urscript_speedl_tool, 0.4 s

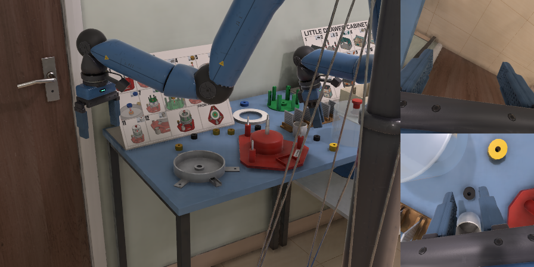R 390 682 1579, 26 96 -9, -35 1 -94, 34. L -269 551 1251, 0 100 0, -65 0 -76, 94. Base. Camera 749, 0 42 91, 100 1 0

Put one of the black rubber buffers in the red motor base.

speedl(in_tool([-0.013, 0.000, 0.046, 0.00, 0.00, 0.00]), a=5) # right
rq_move(162) # right
speedl(in_tool([0.001, 0.000, 0.045, 0.00, 0.00, 0.00]), a=5) # left
rq_move(0) # left
set_base([0.000, 0.000, 0.000])
